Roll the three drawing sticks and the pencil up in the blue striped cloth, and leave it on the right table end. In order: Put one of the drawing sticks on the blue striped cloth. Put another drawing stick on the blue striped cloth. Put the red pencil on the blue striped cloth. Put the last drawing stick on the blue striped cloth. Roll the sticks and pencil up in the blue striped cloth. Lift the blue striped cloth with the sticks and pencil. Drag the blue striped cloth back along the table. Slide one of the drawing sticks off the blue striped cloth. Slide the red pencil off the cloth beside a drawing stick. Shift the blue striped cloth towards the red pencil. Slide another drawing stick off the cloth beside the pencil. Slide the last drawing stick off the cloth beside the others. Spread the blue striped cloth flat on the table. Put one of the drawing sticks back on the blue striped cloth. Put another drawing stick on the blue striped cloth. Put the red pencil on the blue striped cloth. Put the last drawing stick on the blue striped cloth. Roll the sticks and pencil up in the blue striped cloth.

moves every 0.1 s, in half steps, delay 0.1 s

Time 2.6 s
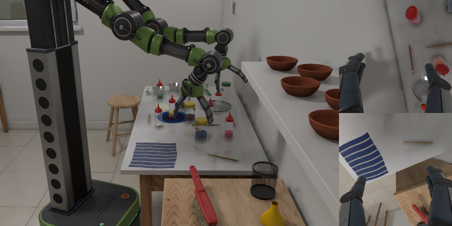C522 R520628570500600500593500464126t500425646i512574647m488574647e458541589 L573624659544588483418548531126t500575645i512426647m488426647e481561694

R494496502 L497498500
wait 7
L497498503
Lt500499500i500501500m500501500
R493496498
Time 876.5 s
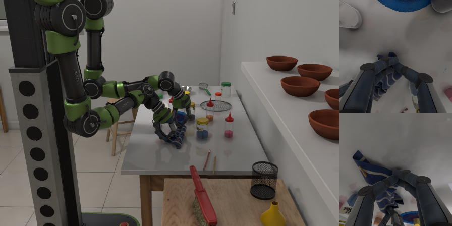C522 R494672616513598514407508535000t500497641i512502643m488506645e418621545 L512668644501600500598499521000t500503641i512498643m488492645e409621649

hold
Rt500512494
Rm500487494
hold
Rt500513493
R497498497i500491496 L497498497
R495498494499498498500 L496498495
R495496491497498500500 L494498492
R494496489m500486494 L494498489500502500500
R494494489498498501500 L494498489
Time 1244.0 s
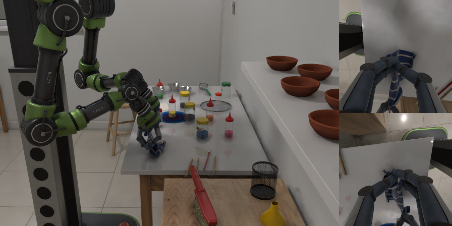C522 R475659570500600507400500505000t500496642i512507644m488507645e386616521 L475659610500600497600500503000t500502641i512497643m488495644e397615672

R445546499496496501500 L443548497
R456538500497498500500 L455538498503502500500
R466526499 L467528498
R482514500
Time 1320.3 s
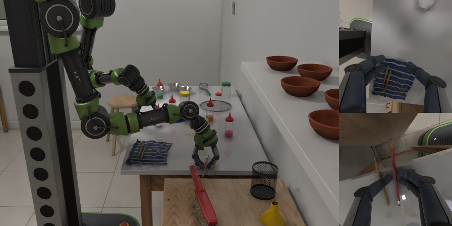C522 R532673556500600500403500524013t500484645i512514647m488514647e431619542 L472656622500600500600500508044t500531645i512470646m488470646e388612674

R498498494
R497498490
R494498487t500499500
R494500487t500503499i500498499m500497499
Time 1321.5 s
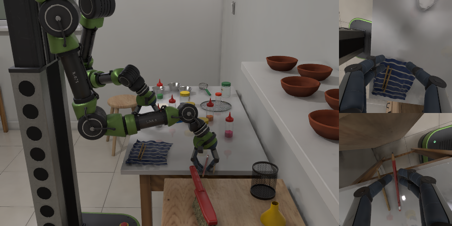C522 R531673550500600500403500524014t500484645i512514647m488515646e429620540 L472656622500600500600500508044t500531645i512470646m488470646e388612674

R496500485
R494500487
R494500487
R494500487
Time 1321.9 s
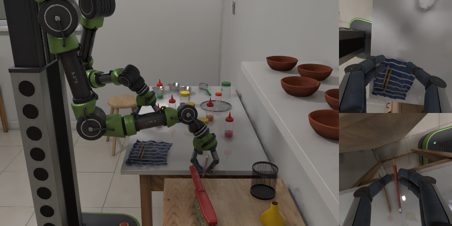C522 R531673548500600500403500524014t500484645i512515647m488515647e428620540 L472656622500600500600500508044t500531645i512470646m488470646e388612674

R494500489
R496502493
R496504495
R497504497
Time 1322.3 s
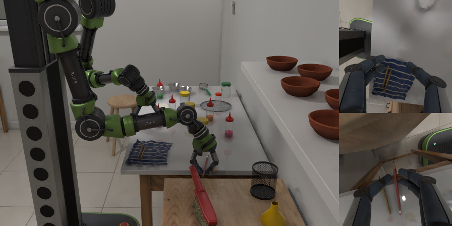C522 R530673546500600500403500524014t500484645i512515647m488515647e427620540 L472656622500600500600500508044t500531645i512470646m488470646e388612674

hold
R497500500
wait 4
R497498500
hold
hold
Rt500505500i500495500m500495500
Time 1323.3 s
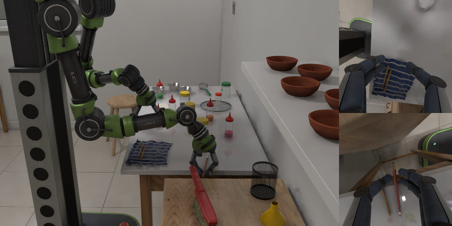C522 R530674546500600500403500524014t500484645i512515647m488515647e427620540 L472656622500600500600500508044t500531645i512470646m488470646e388612674

hold
Rt500505500i500495500m500495500
Rt500505500i500494500m500495500
Rt500501500i500494500m500495500
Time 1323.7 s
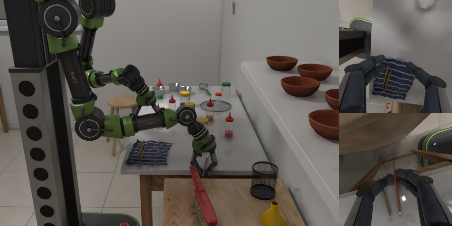C522 R530674546500600500403500524006t500488646i512511647m488511647e427620540 L472656622500600500600500508044t500531645i512470646m488470646e388612674

Rt500503499i500498499m500498499
Rt500506497i500496498m500496498
hold
Rt500508497i500495498m500495498
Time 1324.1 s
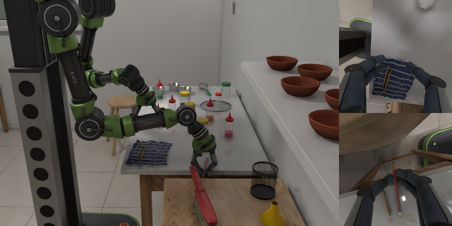C522 R530674546500600500403500524004t500489646i512509647m488510647e427620540 L472656622500600500600500508044t500531645i512470646m488470646e388612674

hold
hold
R497496500
R498494501
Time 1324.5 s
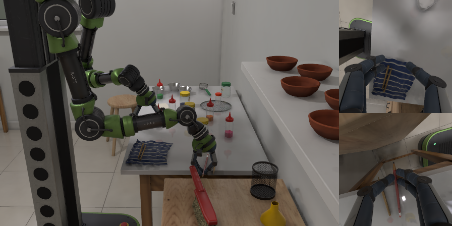C522 R530674546500600500403500524003t500490645i512509647m488510647e427620540 L472656622500600500600500508044t500531645i512470646m488470646e388612674

R500490500
R500488500
R499482498
R497478500
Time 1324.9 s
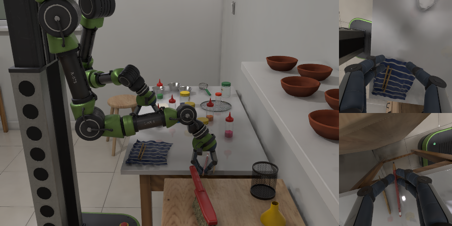C522 R530672546500600500403500524003t500490645i512509647m488510647e427620540 L472656622500600500600500508044t500531645i512470646m488470646e388612674

R497476500
R497476500
R497478500
R498478501
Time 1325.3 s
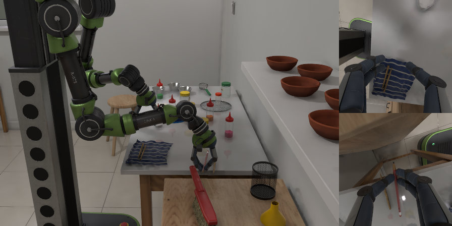C522 R530669546500600500403500524003t500490645i512509647m488510647e427620540 L472656622500600500600500508044t500531645i512470646m488470646e388612674

R497484500
R498488501
hold
Rt500506498i500494497
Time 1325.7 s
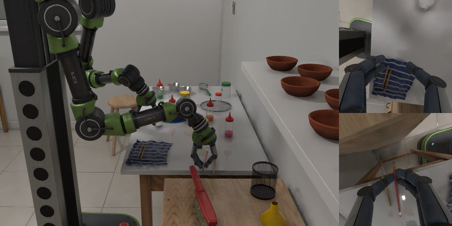C522 R530666546500600500403500524003t500490645i512509647m488510647e427620540 L472656622500600500600500508044t500531645i512470646m488470646e388612674

R499498498
hold
hold
R496498501
R493498504
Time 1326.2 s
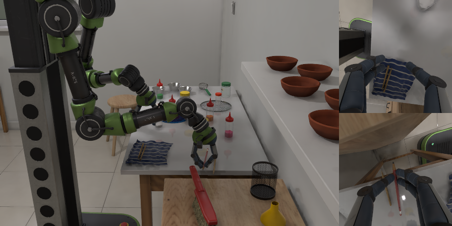C522 R530666546500600500403500524003t500490646i512509647m488510647e427620540 L472656622500600500600500508044t500531645i512470646m488470646e388612674

R487498506
R481498508
R475496510500498500500
R472494513
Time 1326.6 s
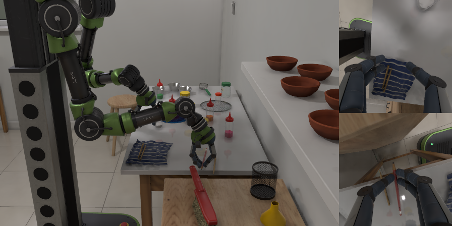C522 R528666547500600500403500524003t500490646i512509647m488510647e426620540 L472656622500600500600500508044t500531645i512470646m488470646e388612674

R467494514498498501500
R463494518498498501500
R458494519497498500500
R451494522497496500500
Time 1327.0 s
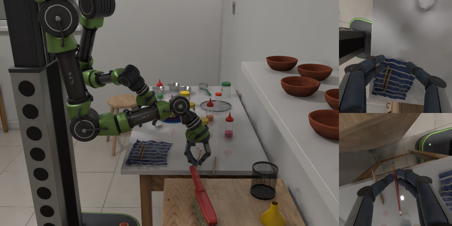C522 R523665549500600499403500522003t500490646i512509647m488510647e422621539 L472656622500600500600500508044t500531645i512470646m488470646e388612674

R449492523
R448492525498496501500
R449494526498496501500
R449496526498496501500
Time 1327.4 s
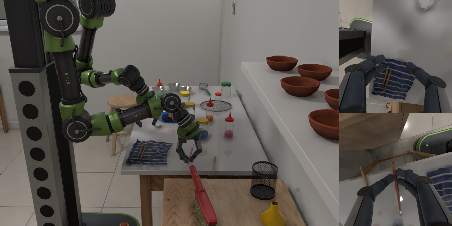C522 R515664553500600498402501521003t500490646i512509647m488510647e414621538 L472656622500600500600500508044t500531645i512470646m488470646e388612674

R448496527
R448498527498496501500
R448500527
R448500527497496500500
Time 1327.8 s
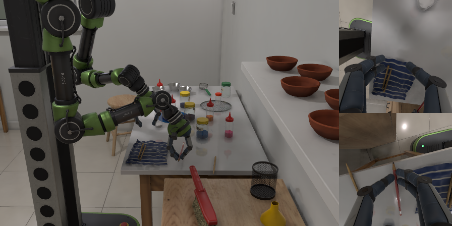C522 R506663558500600497402500518003t500490646i512509647m488510647e408621536 L472656622500600500600500508044t500531645i512470646m488470646e388612674

R446500529
R446500529498496501500
R449500529500496500500
R449500529500496500500
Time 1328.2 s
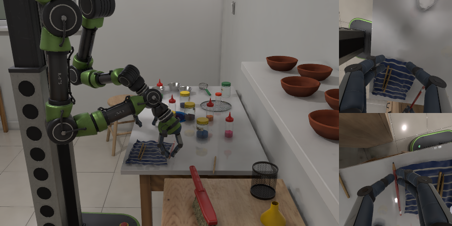C522 R496663563500600495401501516003t500490646i512509647m488510647e402621533 L472656622500600500600500508044t500531645i512470646m488470646e388612674

R448500527
R448502527498496501500
R448504527
R449504529498496501500
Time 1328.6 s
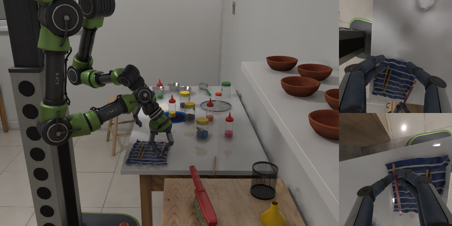C522 R487664568500600495401501514003t500490646i512509647m488510647e397620529 L472656622500600500600500508044t500531645i512470646m488470646e388612674

R450506528
R451510525498498501500
R455512521500498500500
R461512519500496500500
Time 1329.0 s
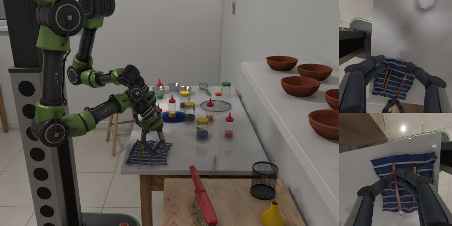C522 R479665573500600493401501512003t500490646i512509647m488510647e396619524 L472656622500600500600500508044t500531645i512470646m488470646e388612674

R467512517i500495499m500494498
R472512513
R478510511
R481510508501498502500
